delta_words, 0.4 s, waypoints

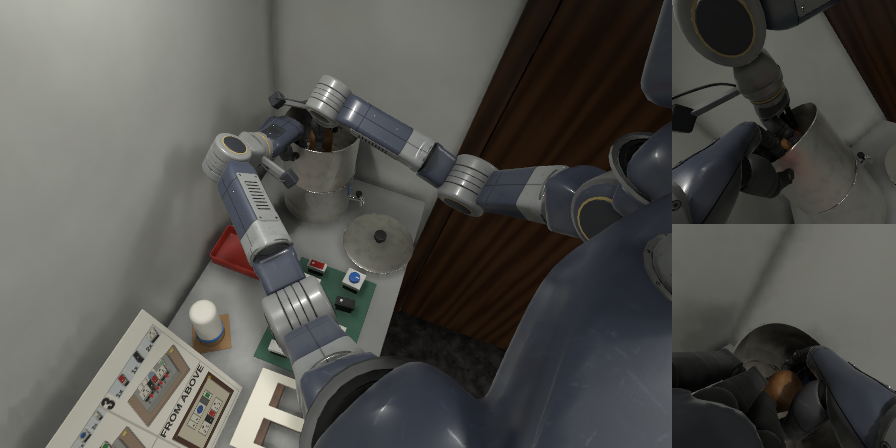R 30 696 739, 0 100 0, 10 0 99, 74, tips 15 2 124, 21 91 126, 4 91 125, -13 92 121, -27 93 108. L -23 668 668, 24 89 40, -46 46 -76, 0, tips 15 -39 124, 21 -54 125, 2 -55 124, -13 -65 121, -27 -77 109. Base. Camera 1638, 7 81 58, 100 -9 0

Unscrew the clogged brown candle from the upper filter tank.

R right 0 close 10t500505500i500497500m500495500r500494500l500491502 L left 1 away 1 ccw 1 close 1t506477490i499508497m502512493r500503499l499503500 B500500500
